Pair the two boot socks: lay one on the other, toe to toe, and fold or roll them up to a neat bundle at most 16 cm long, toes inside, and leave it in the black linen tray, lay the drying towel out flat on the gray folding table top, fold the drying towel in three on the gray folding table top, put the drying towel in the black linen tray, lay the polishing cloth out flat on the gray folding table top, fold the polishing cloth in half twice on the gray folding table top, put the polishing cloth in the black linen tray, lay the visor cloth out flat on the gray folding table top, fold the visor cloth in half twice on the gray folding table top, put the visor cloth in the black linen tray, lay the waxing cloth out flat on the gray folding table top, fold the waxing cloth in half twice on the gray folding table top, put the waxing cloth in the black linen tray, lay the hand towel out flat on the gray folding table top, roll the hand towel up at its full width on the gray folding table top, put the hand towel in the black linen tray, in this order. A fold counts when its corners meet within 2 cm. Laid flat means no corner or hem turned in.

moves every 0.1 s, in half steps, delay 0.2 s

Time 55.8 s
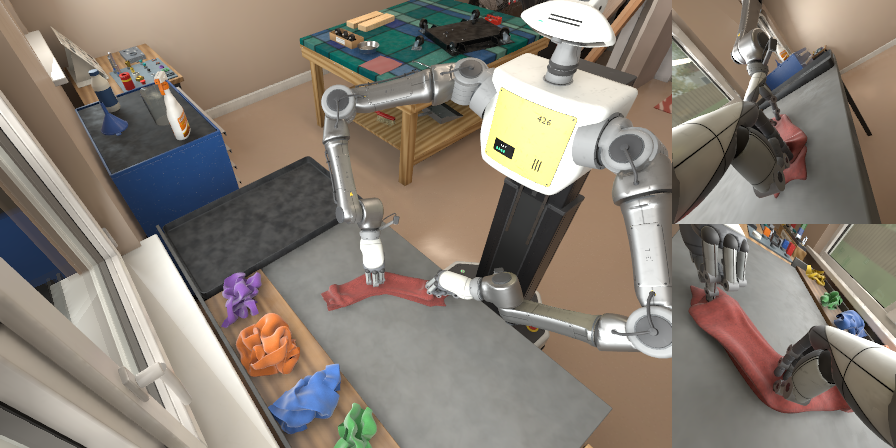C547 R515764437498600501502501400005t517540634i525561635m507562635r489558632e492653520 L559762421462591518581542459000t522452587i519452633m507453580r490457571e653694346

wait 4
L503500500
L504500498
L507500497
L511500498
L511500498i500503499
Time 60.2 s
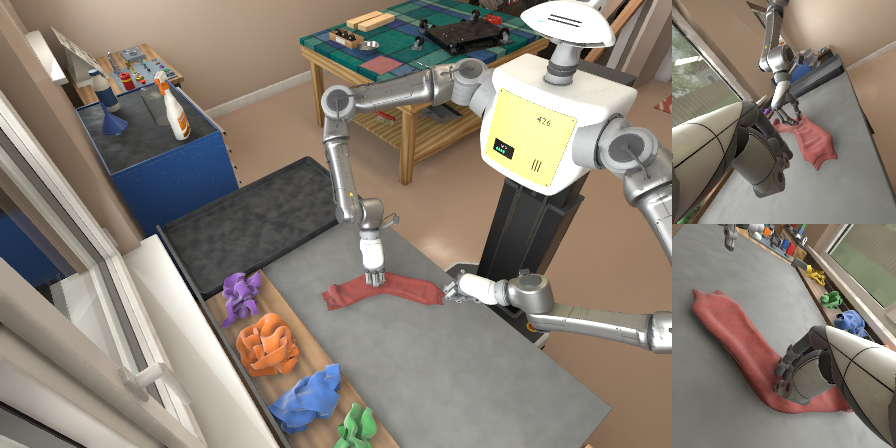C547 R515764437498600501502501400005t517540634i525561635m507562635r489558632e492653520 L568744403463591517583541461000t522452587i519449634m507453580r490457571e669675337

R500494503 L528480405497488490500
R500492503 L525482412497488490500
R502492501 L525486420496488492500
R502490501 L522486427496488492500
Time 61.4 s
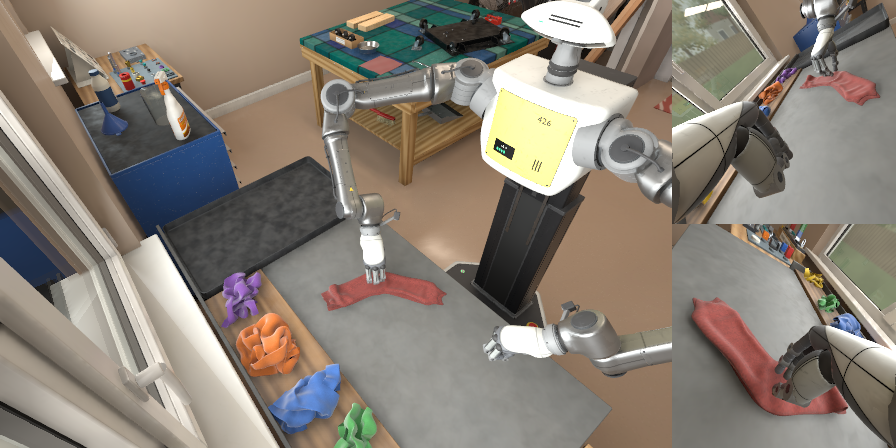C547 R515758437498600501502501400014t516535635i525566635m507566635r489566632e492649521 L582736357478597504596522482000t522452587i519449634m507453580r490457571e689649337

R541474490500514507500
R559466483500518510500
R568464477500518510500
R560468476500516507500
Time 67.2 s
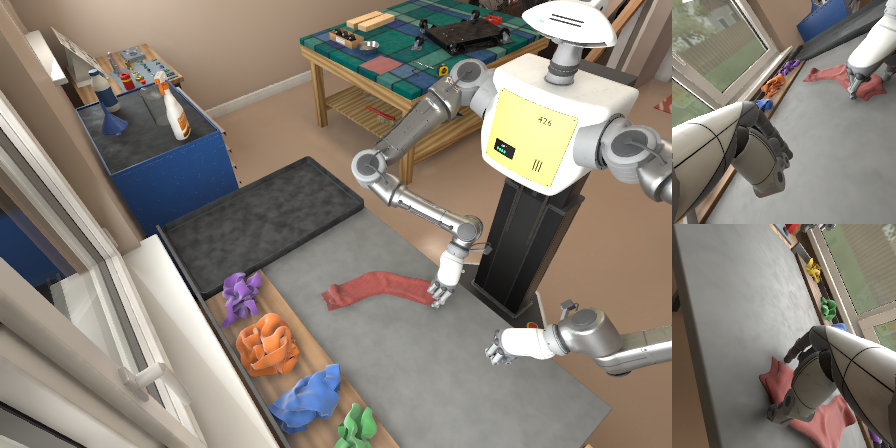C547 R560765421466593512467501405048t511507634i516595635m506547580r489544571e513686481 L583735356481598502597519485000t522452587i519449634m507453580r490457571e685643336

R500502503
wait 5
Ri501500500
hold
hold
hold
Rt500503500i500495500
Rt501505500i500494500
hold
Rt501504500i501494500
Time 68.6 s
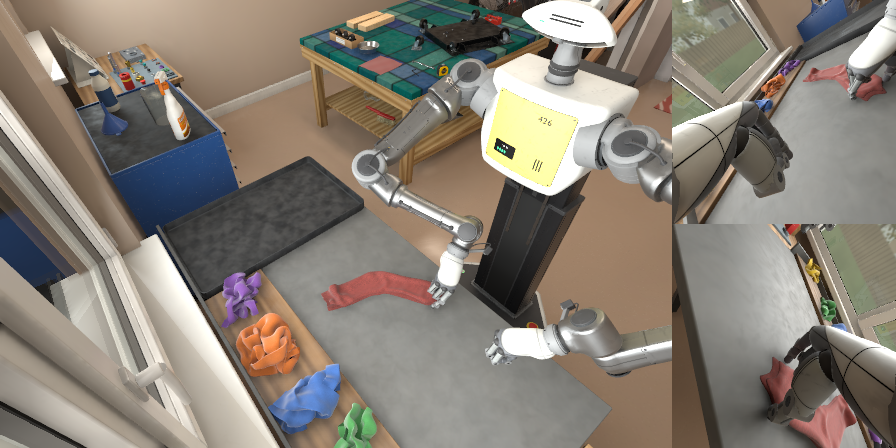C547 R560765421466593512467500405047t512507634i516595635m506547580r489544571e513686481 L583735356481598502597519485000t522452587i519449634m507453580r490457571e685644336

Rt501504500i501494500
Ri501494500
Rt501503500i501494500
Ri500494500
hold
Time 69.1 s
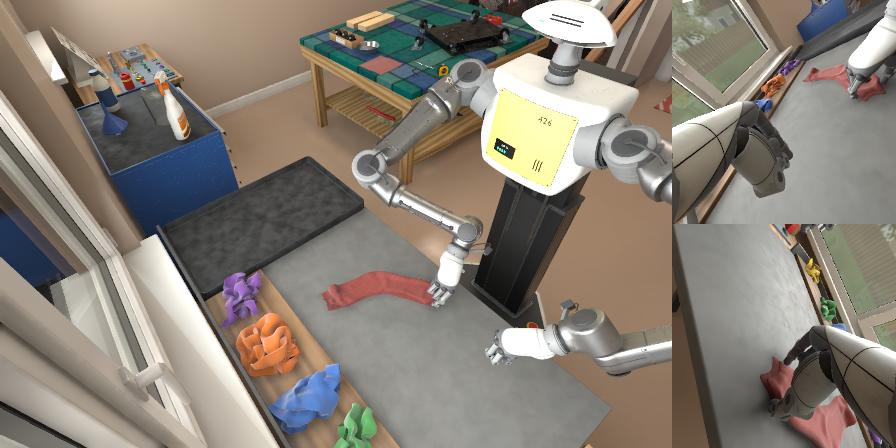C547 R560765421466593512467500405038t513514634i516590635m506547580r489544571e513686481 L583735356481598502597519485000t522452587i519449634m507453580r490457571e685643336

Ri500495500
Rt500501500i501495500
R499502504
Rt500502500
Ri501495500
Rt500502500
Rt501503500
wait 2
R502502504t501503500i501495500
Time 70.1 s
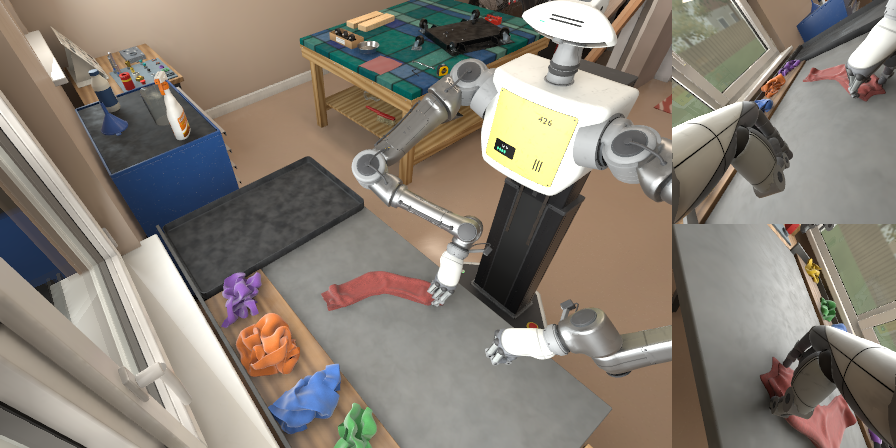C547 R560765421466593512467500405031t513519634i515585635m506547580r489544571e513686481 L583735356481598502597519485000t522452587i519449634m507453580r490457571e685643336

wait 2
Rt501503500
R501500506
hold
R500502503t500503500i500496500
R500502503
Rt500503500i500496500
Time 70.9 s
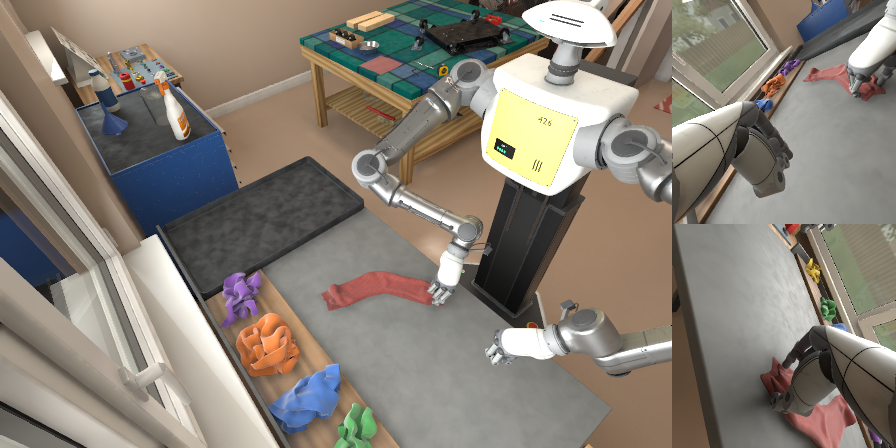C547 R560765421466593512467500405025t514523634i516583635m506547580r489544571e513686481 L583735356481598502597519485000t522452587i519449634m507453580r490457571e685644336

Ri501495500
Rt501503500
Rt501503500
Rt501503500
Rt500503500
Rt500503500i500495500
R500500503t500504500
hold
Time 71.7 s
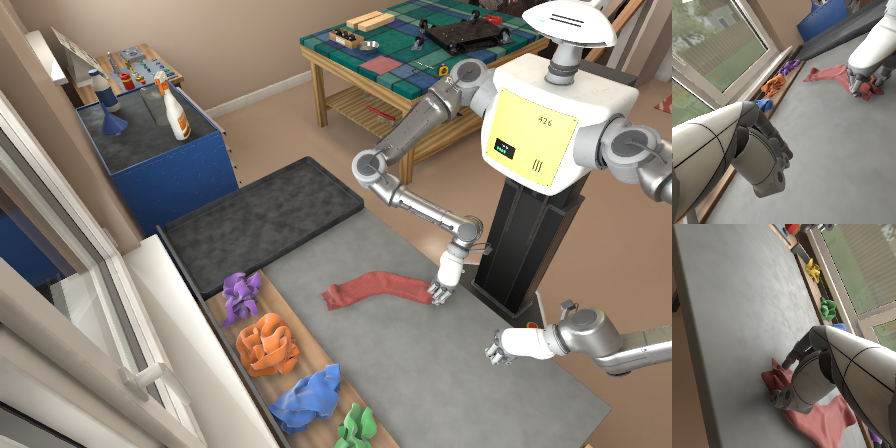C547 R560765421466593512467500405021t515527634i516581635m506547580r489544571e513686481 L583735356481598502597519485000t522452587i519449634m507453580r490457571e685643336

R500500503t501504500i501495500
Rt501504500i501495500
Ri501495500
Rt500503500i500494500
Rt500503500i500494500
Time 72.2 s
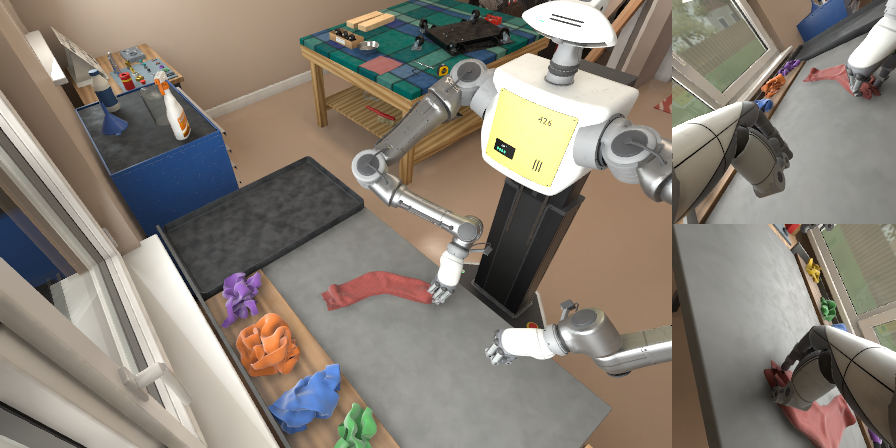C547 R560765421466593512467500405014t515532634i516577636m506547580r489544571e513686481 L583735356481598502597519485000t522452587i519449634m507453580r490457571e685643336

Rt500503500i500493499
Rt501503500i501492499
Rt501503500
Rt500503500i500495500
R500500503t501504500i500496500
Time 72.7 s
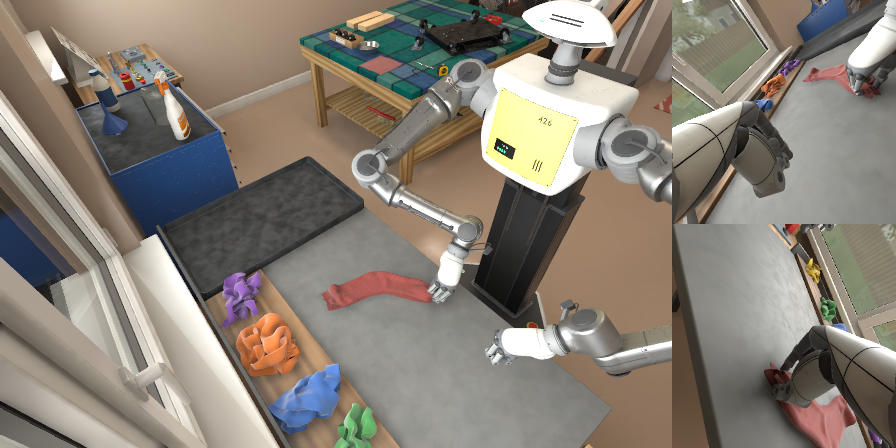C547 R560765421466593512467500405007t516535634i516571635m507547580r489544571e513686481 L583735356481598502597519485000t522452587i519449634m507453580r490457571e685643336

Rt501504500i500496500
Rt501505500i501495500
R499500502t501506500i501495500
Rt501507499i500495500
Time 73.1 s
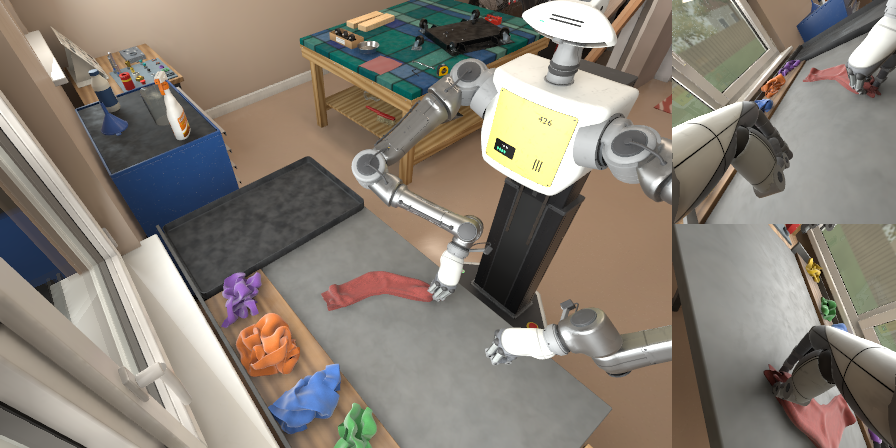C547 R560764421466593512467501405003t516537635i517566635m507547580r489544571e513686481 L583735356481598502597519485000t522452587i519449634m507453580r490457571e685644336

R499500502t501507500i500494500
R500500503t501507499i500493499
Rt501508499i501492499
Rt502511497i502489497
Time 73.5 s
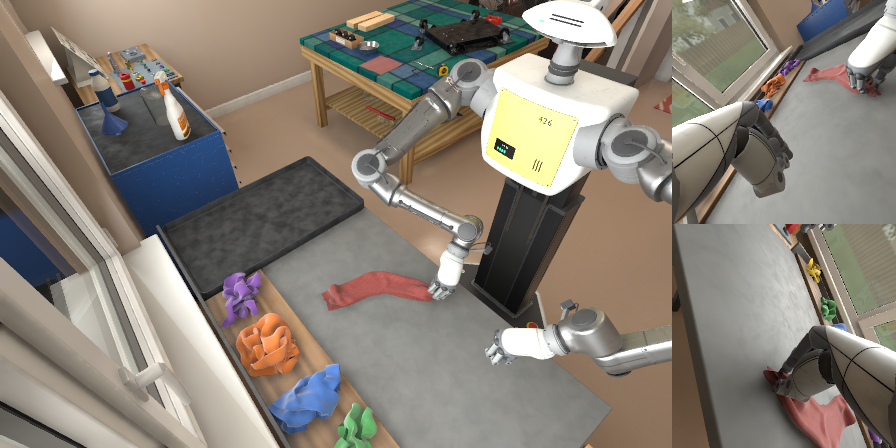C547 R560764421466593512467501405000t517540635i517563636m506547580r489544571e513686481 L583735356481598502597519486000t522452587i519449634m507453580r490457571e685644336

Rt503526490i504475490m500500497r500500498
Rt505539481i507462480r500500497
R500500503t506543477i507459476m500500496r500500497
Rt506542478m500500497r500500497
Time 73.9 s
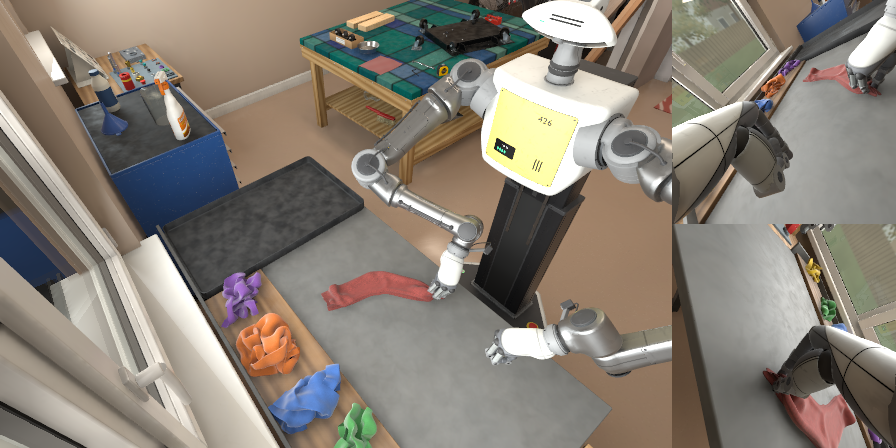C547 R560764421466593512467501405000t517541636i519561637m506547580r489544571e513685481 L583735356481598502597519485000t522452587i519449634m507453580r490457571e685643336

Rt506542478m500500497r500500497
Rt506542478i507460477m500500497r500500497
Rt506542478m500500497r500501497
R498496503500500497500t506542478m500500497r500501497
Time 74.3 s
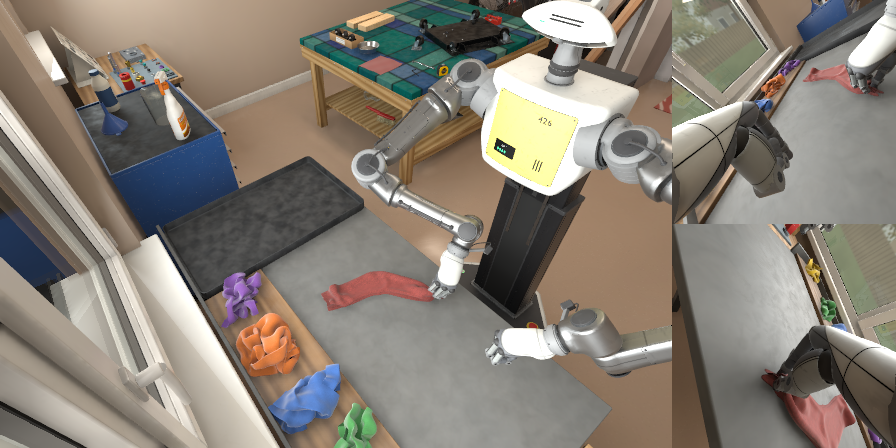C547 R560764421466593512468501405000t517543636i518560637m506547575r489544567e513685481 L583735355481598502597519486000t522452587i519449634m507453580r490457571e685644336

R498488503497500493500t505539481i506463480m500500497r500501497
R495478504495500487500t504531487i505471487m500500497r500501497
R490468503492500480500t503523492i503479492m501500497r500501497
R488466504490500476500t503525490i503476490m500501497r500501498
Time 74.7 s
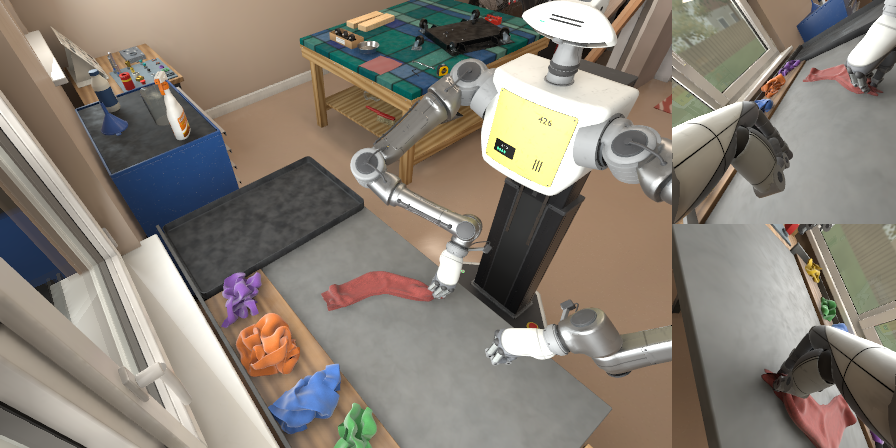C547 R560763421468594512468501405000t517542636i518560637m507547571r489545563e512685482 L583735355481598502597519485000t522452587i519449634m507453580r490457571e685643336

R487466505490500476500t503525491i502476490r500501499
R483470507491500474500t503527488i497472487m500501499
R476470510493500475500t503525490i500474489
R472472512491500474500t503528488i502472487
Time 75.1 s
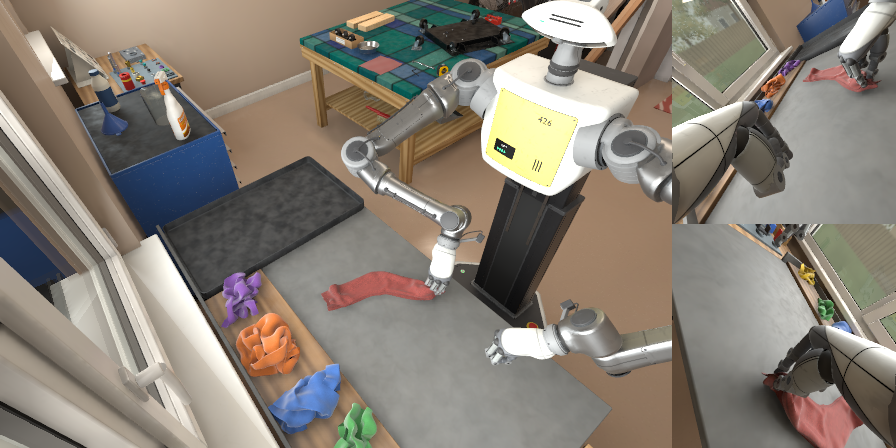C547 R559757421483598506468500405000t517544635i522561637m507548568r489546560e505680491 L583735356481598502597519485000t522452587i519449634m507453580r490457571e685643336

R468474514490500476500t504531486i504468485
R463478518490502476500t504535484i506465483
R462482520491502474500t505538481i506462479
R460486518491500474500t506541478i508459476
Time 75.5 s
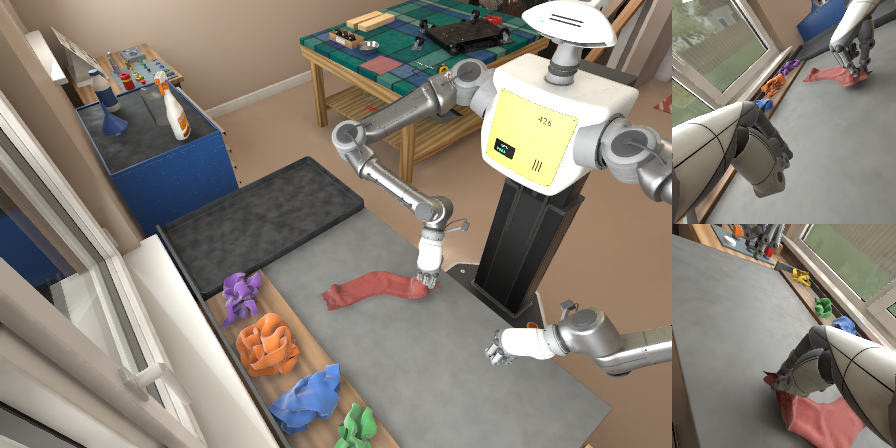C547 R554751422501600500468501405000t517544635i519561637m507548567r489546560e499673505 L583735356481598502597519485000t522452587i519449634m507453580r490457571e685644336

R460486516490500476500t506541478
R462490515492500480500t506541478
R471494514494500484500t506541478i508459477
R481498509495500489500t506541478
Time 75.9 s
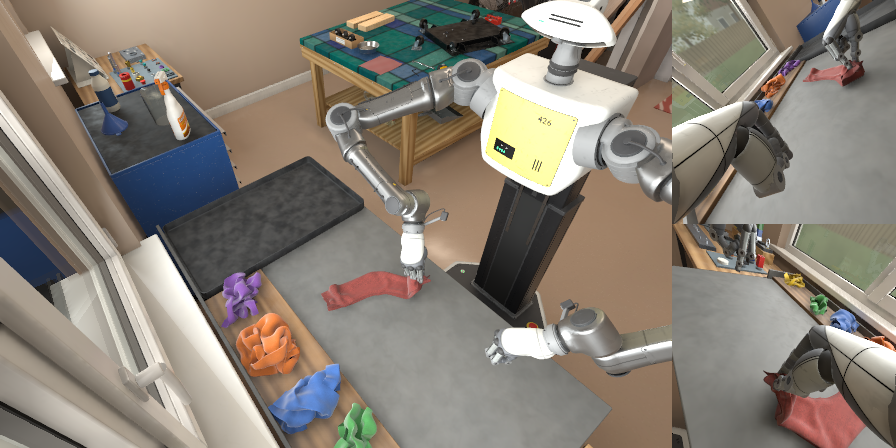C547 R546748425518598494468501405000t517544635i518561637m507548567r489546560e495667519 L583735356481598502597519485000t522452587i519449634m507453580r490457571e685644336

Rt505537481i507463480
Rt504533485i506467484
Rt503525490i504475489m500501499r500501499
R500498503t502522492i503478491
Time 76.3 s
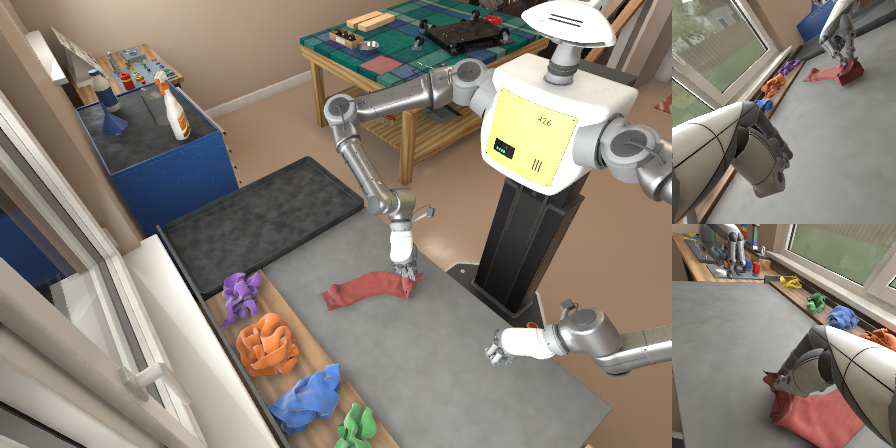C547 R542747427526596491468500405000t517544635i518561637m507548567r489546560e494663524 L583735356481598502597519485000t522452587i519449634m507453580r490457571e685644336

Rt502522492
R495500504498500496500t502522492m500499501r500500501
R487500508497500490500t503522492
R478500511496500485500t502522492
R468502514494500481500t503524491i503475490
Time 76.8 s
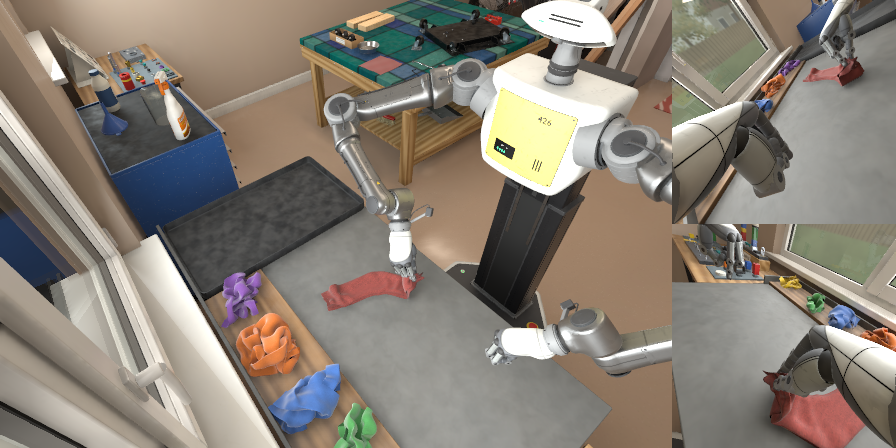C547 R542747427528596491468500405000t517544635i519562637m507549567r489547560e494663524 L583735356481598502597519485000t522452587i519449634m507453580r490457571e685644336

R470506515492500477500t503524491
R475508512491500479500t503527488i504471487
R474508509491502481500t504533485i507466484
R466510510493502483500t505536482i508463481
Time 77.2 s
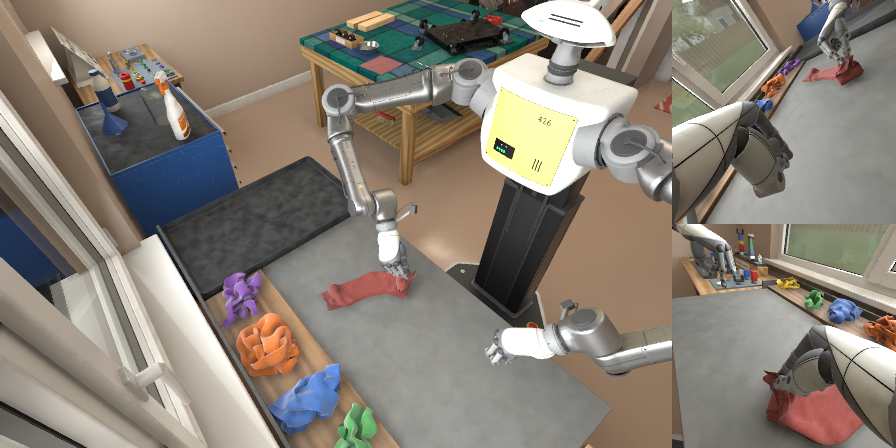C547 R536748429541590487468501405000t517544636i517562637m507548568r489547560e493656526 L583735356481598502597519486000t522452587i519449634m507453580r490457571e685644336

R459512513492502480500t505539480i507460478
R467518516492500477500t506541478i509458477
R476524517493498475500t505541478e505520465
R478526514493498475500t505541478e502538487
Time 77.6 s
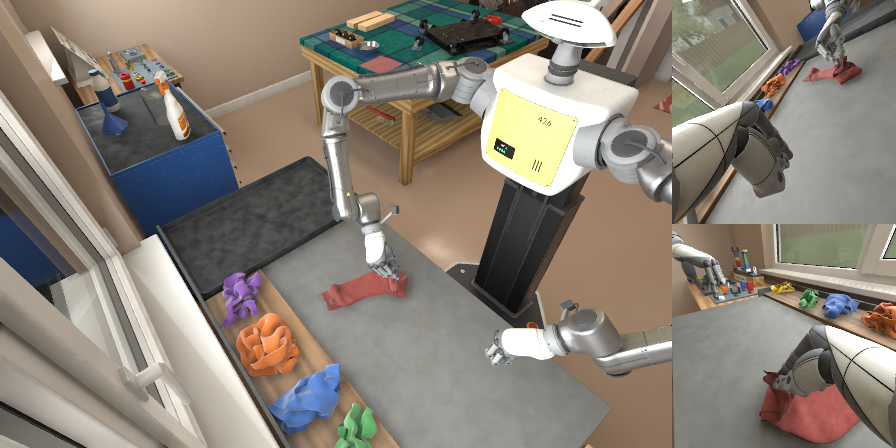C547 R529750430554582481467500406000t517544635i518562637m507548568r489547560e493638506 L583735355481598502597519486000t522452587i519449634m507453580r490457571e685644336

R482528512493500475500t505541478e501552498
R487530508492500477500t506541478e501560506
R488530506493500478500t506541478e503564507
R491528506494500481500t506540478
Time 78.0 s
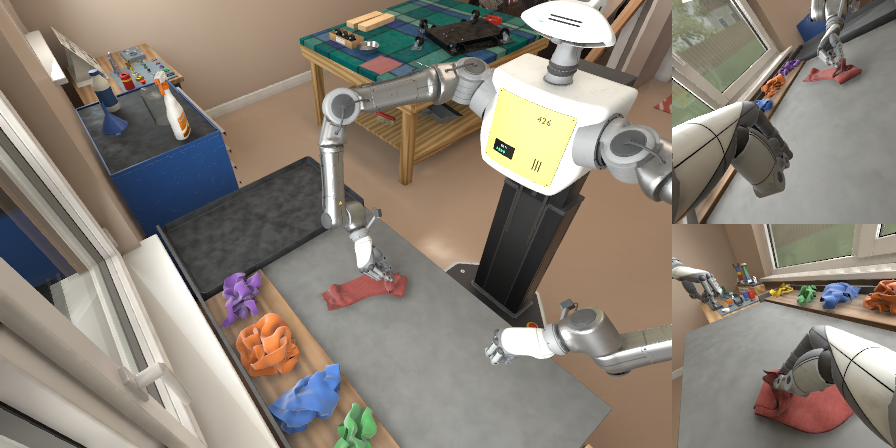C547 R525755432568570477468500405000t517544635i517562637m507548568r489547560e494644503 L583735356481598502597519485000t522452587i519449634m507453580r490457571e685643336

R495520504493502485500t506540478
R499512504496502492500t506540478
Rt506540478
R500498503500500500500t505539480i508459478
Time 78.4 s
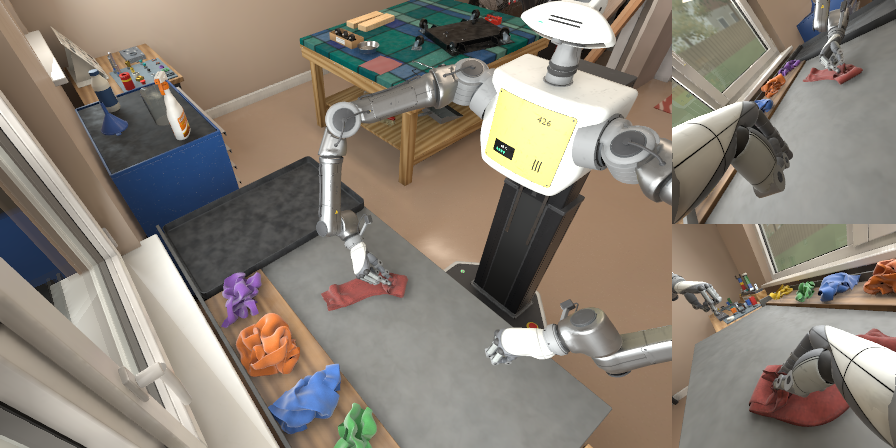C547 R524760433576559474468500405000t517545635i517562637m507548568r489547560e495655504 L583735356481598502597519486000t522452587i519449634m507453580r490457571e685644336

Rt504531485i506466484m500501499r500500499
Rt503523491i505474490
Rt502521492i503477491
Rt501516494i503482493m500499501r500499501
R499498504t499497498i501500498m500501504r500498505
R497498505t496477499i497519499m500500508r500496508
R497498505t496473499i499522499m500498510r500499506
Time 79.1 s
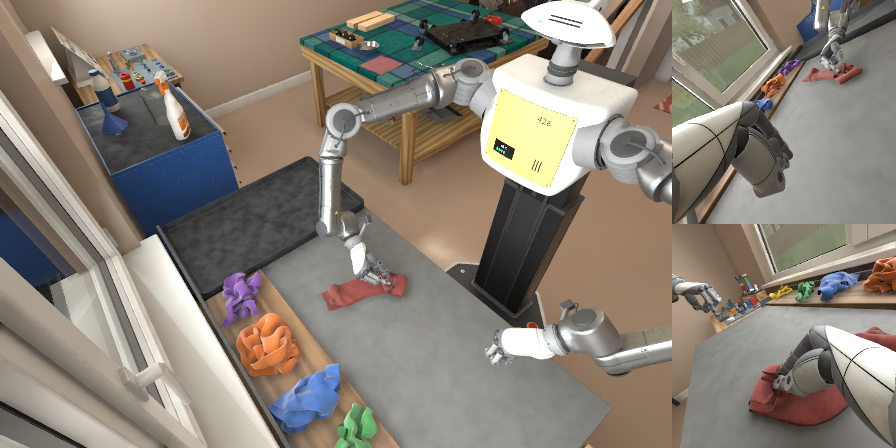C547 R524760433576559474468500405000t517544635i519562637m507549567r489547559e495656504 L583735356481598502597519485000t522452587i519449634m507453580r490457571e685644336

R495498504t496474499i499524499m500499505r500499506
R495498504t498488499i500511499m500500502r500500505
R495498504t500497500i500503500m500500503
R497498505i500499500
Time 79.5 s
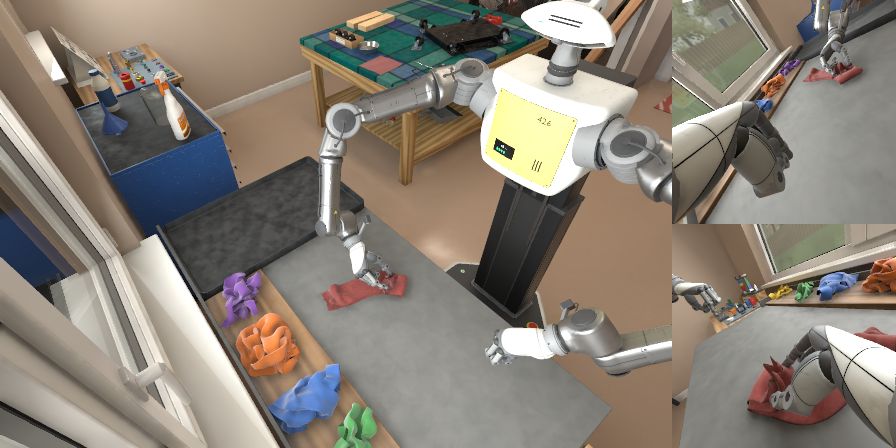C547 R523760433576559474468500405030t513519634i516583636m507547577r489544567e495656504 L583735356481598502597519485000t522452587i519449634m507453580r490457571e685644336

R497498505
R495498504
hold
hold
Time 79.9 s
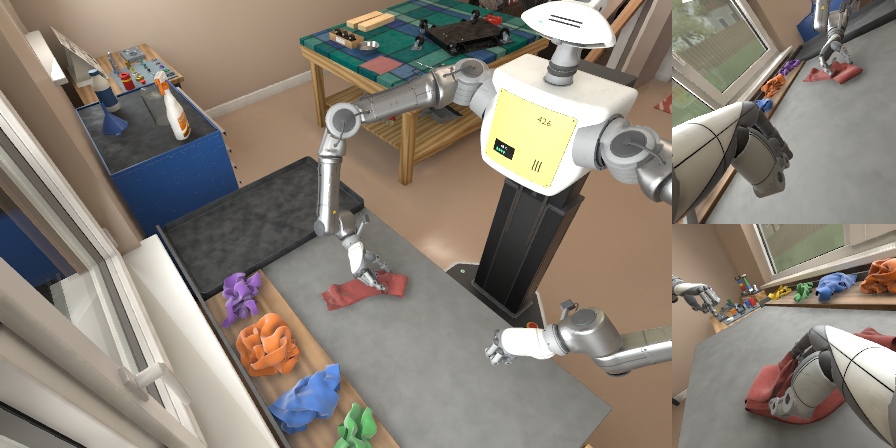C547 R522760434576559474468500405035t513515634i516586635m507547580r489544571e495656504 L583735356481598502597519485000t522452587i519449634m507453580r490457571e685644336

R500498503
hold
R494492505
R484484509
R476474510
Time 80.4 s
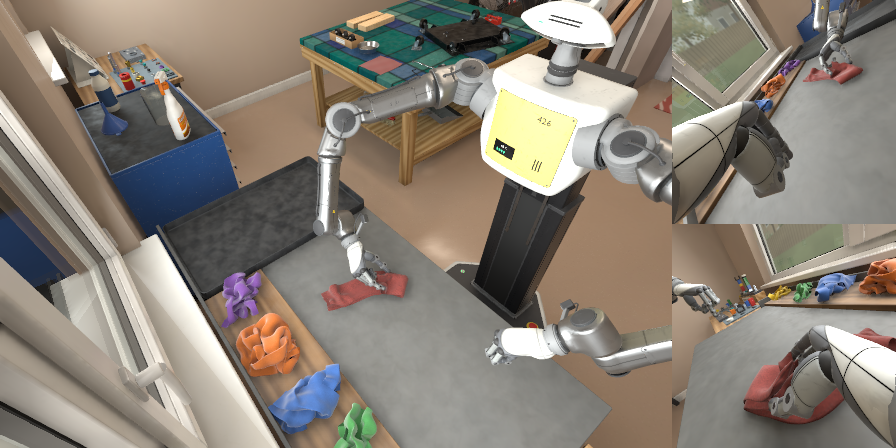C547 R521759434576559474468500405035t513516634i516586635m507547580r489544571e495656504 L583735356481598502597519485000t522452587i519449634m507453580r490457571e685644336

R472466512
R475462512503500510500
R480462511506500519500
R484462509510500524500
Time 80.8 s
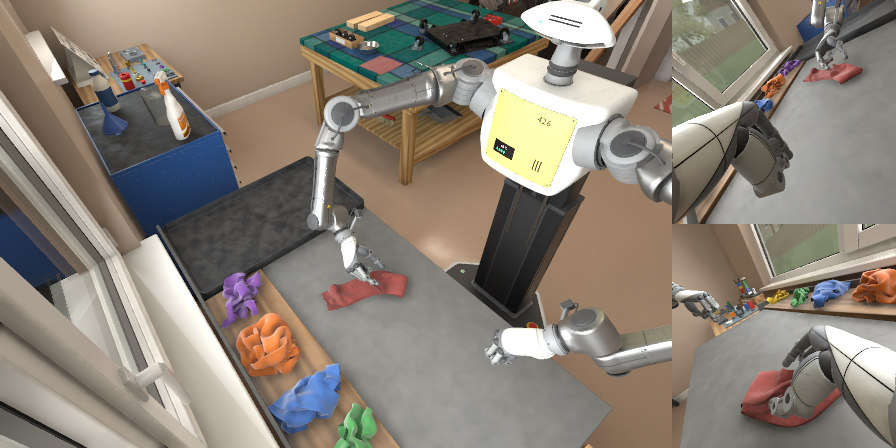C547 R516754435576560474468500405035t513516634i516586635m507547580r489544571e494651506 L583735356481598502597519485000t522452587i519449634m507453580r490457571e685644336

R485462507509500526500
R487464505509498526500
R489468505509498526500
R494474505509500521500
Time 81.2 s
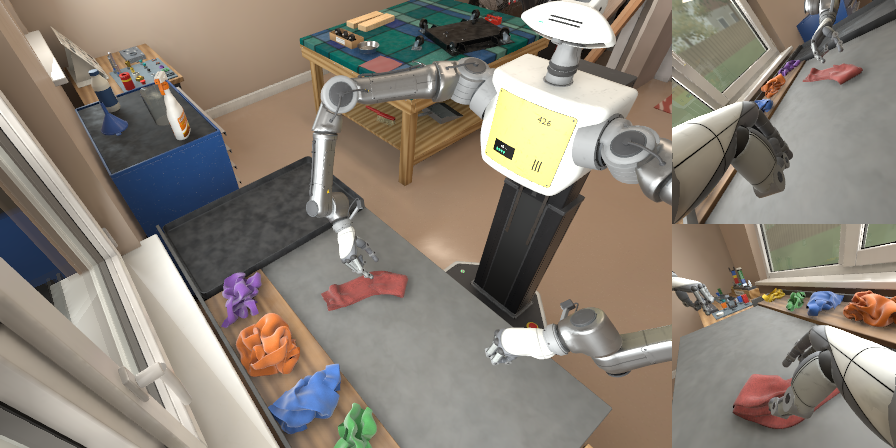C547 R512747437564574478467500406035t513516634i516586635m507547580r489544571e493638508 L583735356481598502597519485000t522452587i519449634m507453580r490457571e685644336

R498480503507500515500
R500488503
R500496503500498503500
hold
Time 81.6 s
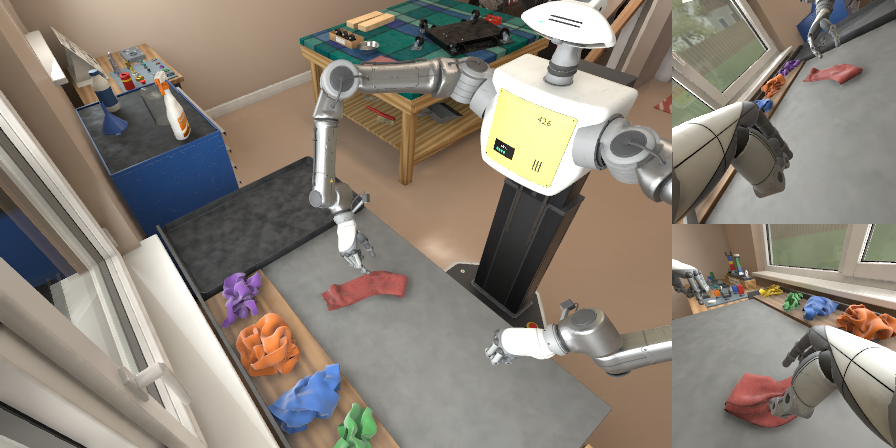C547 R510743438553583482467501405035t513516634i516586635m507547580r489544571e494628509 L583735356481598502597519485000t522452587i519449634m507453580r490457571e685644336

hold
Li500499500
Lt499499509i498491503
Lt496508531i497471505
R500498503 Lt490533546i497453503
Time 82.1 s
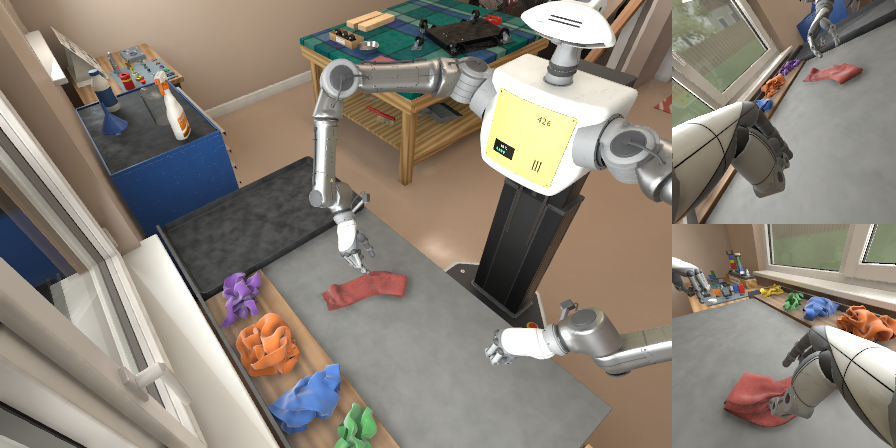C547 R510743438553583483468501405035t513516634i516586635m507547580r489544571e494627509 L583735356481598502597519485000t522452587i519449634m507453580r490457571e685644336

Lt488552536i499452497
Lt491547516i501467495
Lt495529500
hold
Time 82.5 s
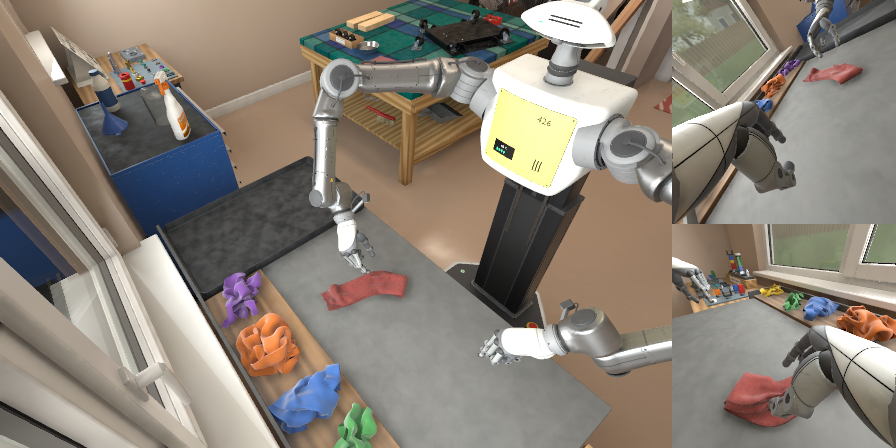C547 R510743438553583483468501405035t513516634i516586635m507547580r489544571e494627509 L583735356481598502597519485036t514480633i516404638m507453580r490457571e685644336

Lt499505499
hold
hold
R493496507500502503500i500498500 L488500521t501495501i500507501
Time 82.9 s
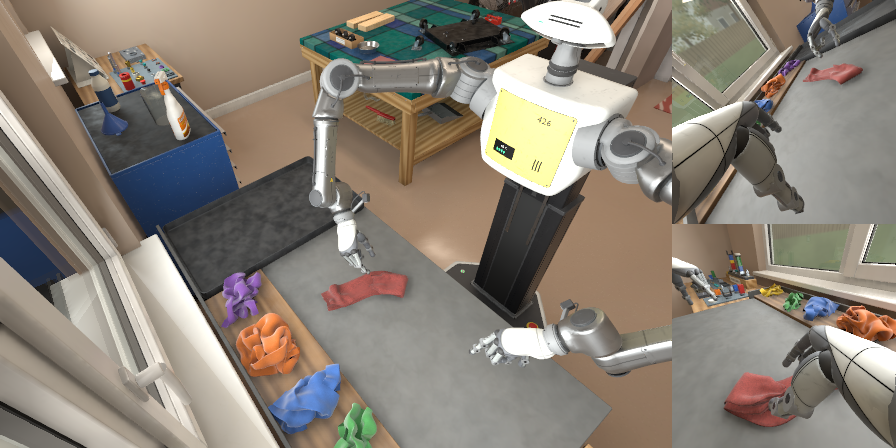C547 R510743438553583483468501405035t513516634i516586635m507547580r489544571e494627509 L583735356481598502597519485073t509510633i517388634m507453580r490457571e685644336

R484494513501504506500t501503500i500495500 L475500543500502500500t501491501i499510501
R472490519503506507500t501507500i500491500 L456502567t502489501i500512501
R464486526504506508500t502510500i500490500 L444504583498504499500t502489500i500510500
R462482527505508511500t502509500i500495500 L444506590498504499500t502490500i500510500
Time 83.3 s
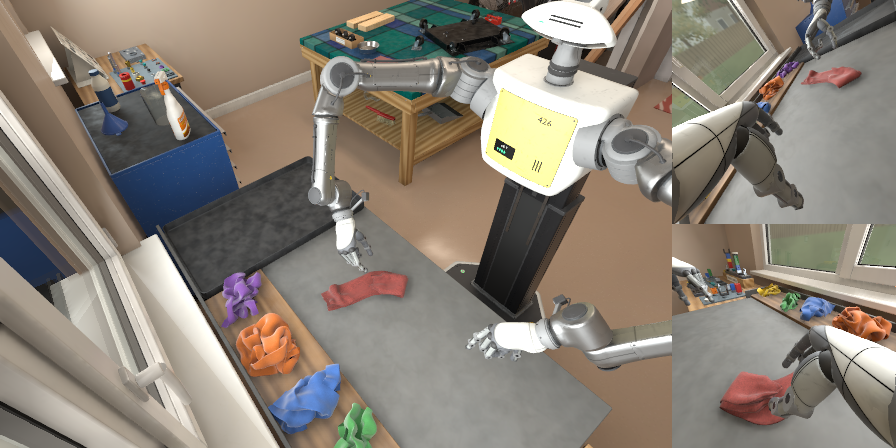C547 R507742439550584482466500406032t513517634i516583635m507547580r489544571e494626510 L579736361481598503597519485062t510503634i516397635m507453580r490457571e680643334

R463482525505508511500t501503500i500496500e501486508 L448506591500504500500t502490500i500511500e386500496
R464486526505506511500t501503500 L451508588500504500500t502489500i500511500
R464486526505506511500t500503499i500495499 L451508583t502489500i500511500
R466488525505508511500t501512497i502487497m500500498r500500497 L454510580499504502500t502490500i500511500
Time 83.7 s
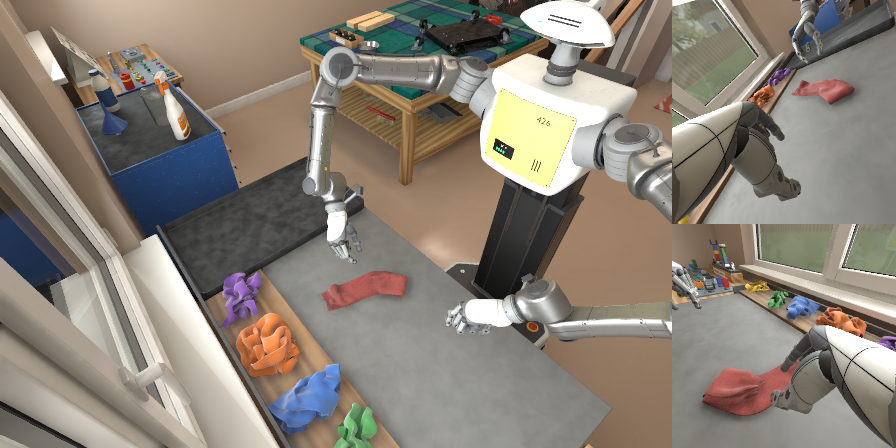C547 R498739444544588483461501408019t514526634i516575635m507547580r489544571e494621514 L567737379482598503597519482043t512491634i516410635m507453580r490457571e658641332

R466486525505508511500t500501500i500499500m499500500r500499500 L456512577499504502500t502491500i500511500e404520518
R464486524505508511500t500506499i500495499m500500499r500500499 L457512572499504502500t501493500i500505500
R465488522505508511500t499495502i499507502m500500502r500500502 L457512568500504500500t501493500i500505500
R465490522505508511500t499496501i499505501 L461512563500504500500t499500499i500505499e422520528
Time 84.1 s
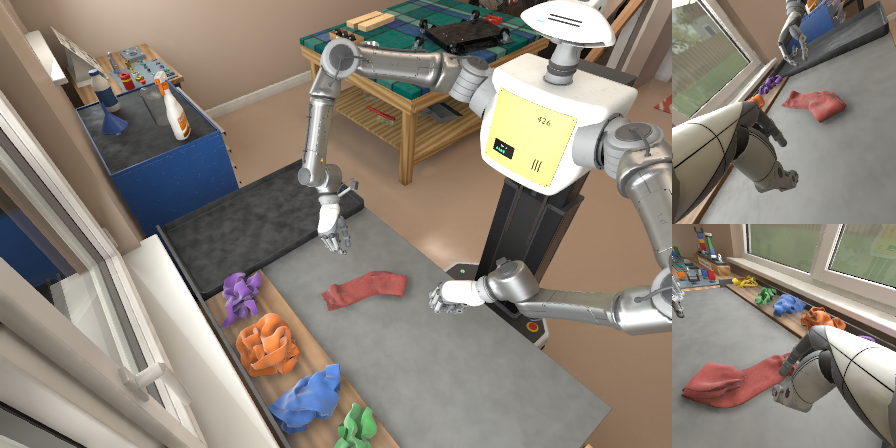C547 R490737449536592483456501410009t516532633i517568634m507547579r489543570e495617518 L556740396482598503596519480024t514478634i516424635m507453580r490457571e637644334

R463490521506508512500 L462512561t501488497i502518496m500500498r500500498
R461490521509510511500 L463514560499502502500t500499500i500501500m499500500r499500500
R456488521509514511500 L465516561t500499501e434524534
R455488519510516514500 L467520560500504500500t499500501i499498501m500500501r500500501
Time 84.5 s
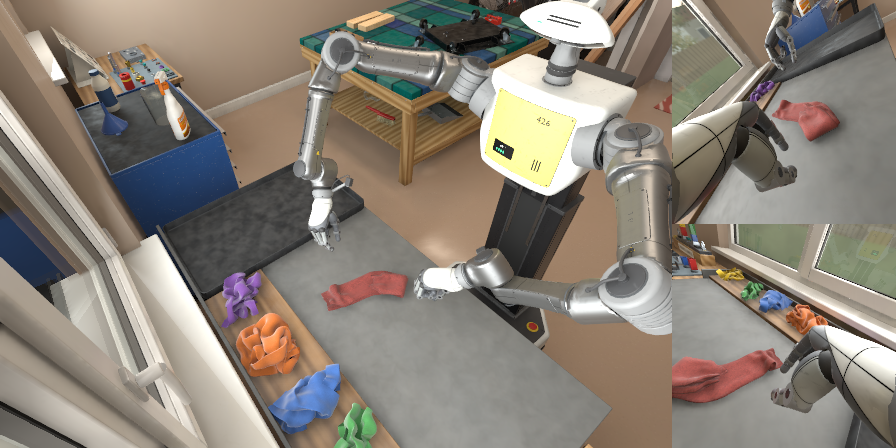C547 R481736453527595485451501413016t515528634i516573635m507547581r489544572e496614521 L547743409482598504596518477010t515471633i518435633m507453579r490456570e620649339

R455490522510516514500 L467520560t501486497i502514496m500500497r500500498
R458492522511514512500 L468522556t500499500i500499500m501500500r501500500e446530538
R461492517511514512500 L471522548500502503500i499493501m500500501
R472494512510516514500 L477522540
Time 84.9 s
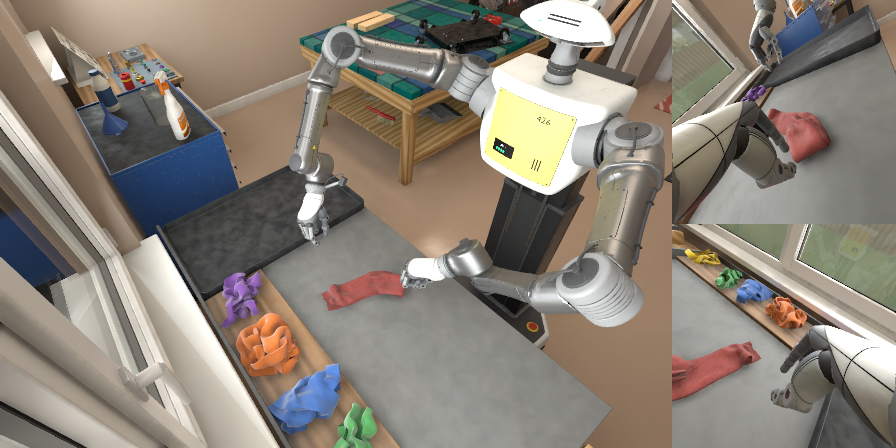C547 R471734458517598489441501419016t515528634i516573635m507548581r489544572e497611522 L539748421482598504595518475003t516465633i518438633m507453578r489457570e606654347

R481494509510516514500 L482520529r500500501
R493496507508512510500 L493522517500502500500e485520518
R499496502505508506500 L499524504
L503524500
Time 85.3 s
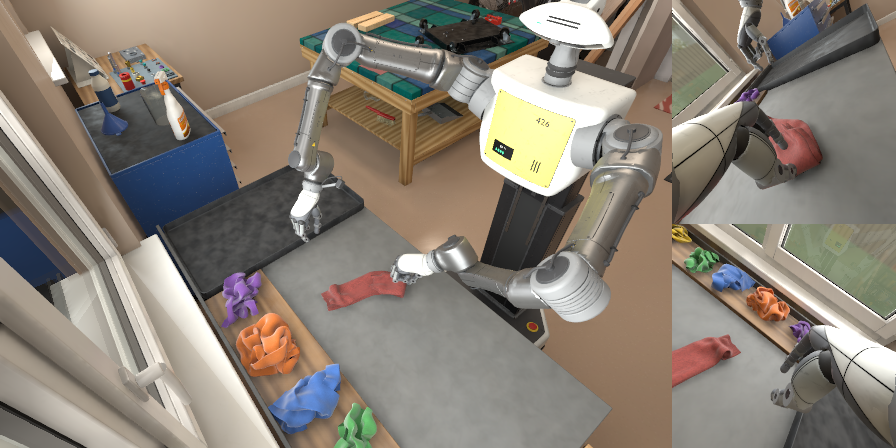C547 R464733461507600494432501426016t515528634i516573635m507548581r489544572e497610523 L534753429482598504595519474014t515471634i517428635m507453580r490457571e599660353

L504526498
L502520497
L501514498
L503508500
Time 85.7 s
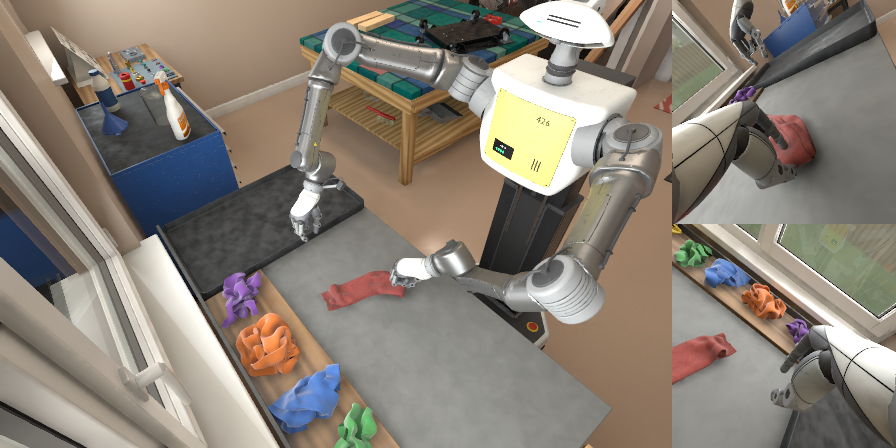C547 R464733461506600496431501428016t515528634i516573635m507548581r489544572e497610524 L534759429482598504595518474014t515471634i517428635m507453580r490457572e598665355

hold
hold
hold
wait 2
R507498497 Li499499501
